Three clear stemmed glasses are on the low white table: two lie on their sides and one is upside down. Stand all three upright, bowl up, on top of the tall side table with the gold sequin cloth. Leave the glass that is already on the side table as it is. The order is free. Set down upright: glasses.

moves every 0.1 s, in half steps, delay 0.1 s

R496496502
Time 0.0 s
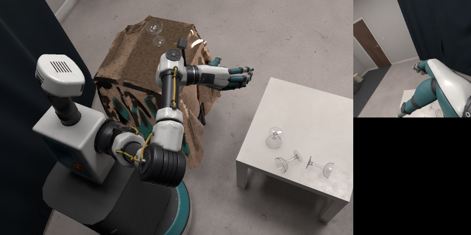C560 R508724416557550565579488440096t515488623i521606624m504606625r487607622l472604602e457695323

hold
Ri501500500r500489501l500498501
Ri502500500m501500500r500458494l502476507
Rm502500500r502436467l506446496
Rr503448447l507438468
Ri501500500r502475456l504462454
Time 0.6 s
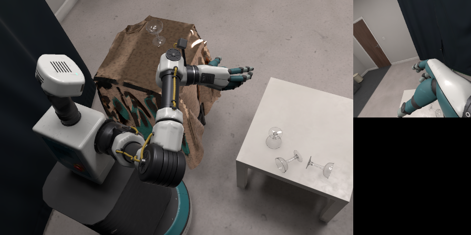C560 R508724416557550565579488440096t515488623i523605624m505606625r488551604l476564606e457695323

Rl502488462
Rl500500484
Rr500501495l501500495
R496500502
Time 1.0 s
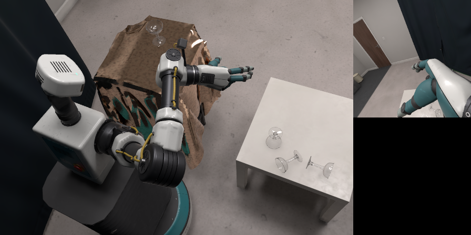C560 R508724416557550565579488440096t515488623i524605624m506606625r490539570l479539561e457695323

R497510504e513524500
R498524505l500500499e516540501
R498538505498500501500e518560500
R500544504e522574500
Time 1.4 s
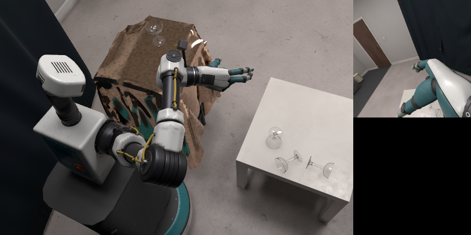C560 R508727416557550565579488440096t515488623i524605624m506606625r490540566l479539560e459700324

R497554504e531586499
R497554504e531586499
R496548502e527584499
R496542502e523582501
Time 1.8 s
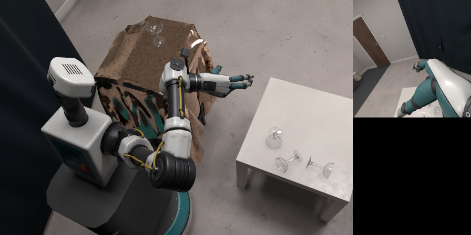C560 R509738417557550565579488440096t515488623i524605624m506606625r490540566l479539560e463715324

R496542502e525584500
R496542502e523584501
R497542504e524586503
R496540502e520586503
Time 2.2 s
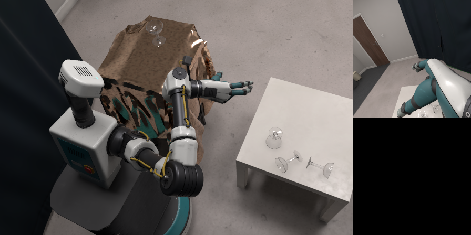C560 R509747417557550565579488440096t515488623i524605624m506606625r490540566l479539560e466729324

R496540502e522588504
R496542500e525592505
R497544499e526592507
R498542501e523590509
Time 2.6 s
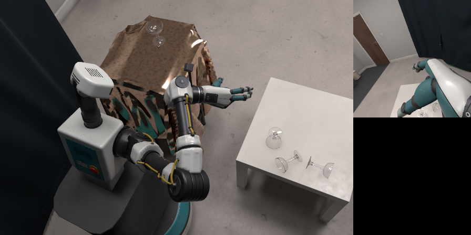C560 R509756417557550565579488440096t515488623i524605624m506606625r490540566l479539560e469745325

R496542502e521590509
R496540500500500500500e521590509
R495540498e519588510
R496540497e519586510
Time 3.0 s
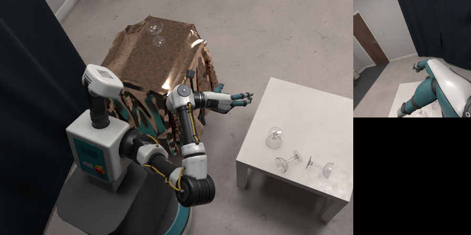C560 R509766417557551565579488440096t515488623i524605624m506606625r490540566l479539560e472761326

R495538498e516584510
R494532497e505576506
R494520497501500497500e484556499
R493506495e487536498
